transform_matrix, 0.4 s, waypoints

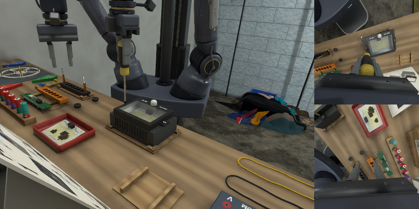R 425 -228 971, 0 0 -100, 72 -69 0, 39. L 433 3 1014, 0 0 -100, 65 76 1, 29. Base. Camera 978 285 1163, -86 -27 -43, -32 94 5
right matrix: 0.690 0.723 -0.004 0.425 0.723 -0.690 -0.001 -0.228 -0.003 -0.002 -1.000 0.971; gripper: 0.039
left matrix: -0.761 0.648 0.004 0.433 0.648 0.761 0.004 0.003 0.000 0.006 -1.000 1.014; gripper: 0.029
base: 0.000 0.000 0.000

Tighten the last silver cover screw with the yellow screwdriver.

right matrix: 0.691 0.723 -0.004 0.425 0.723 -0.691 0.000 -0.228 -0.003 -0.003 -1.000 0.971
left matrix: -0.007 1.000 0.007 0.433 1.000 0.007 0.002 0.002 0.002 0.007 -1.000 1.008; gripper: 0.000
